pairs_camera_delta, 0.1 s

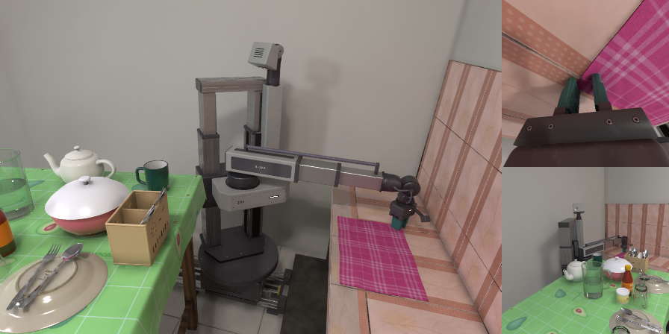R 613 240 1240, -3 91 41, -85 20 -49, 24. Base. Camera 729, 3 -91 -41

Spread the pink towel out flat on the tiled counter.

position x=+1 y=-4 z=-1 rotation rx=+0.1 ry=-0.1 rz=-0.1 | base forward=+0 left=+0 turn_left=+0.0
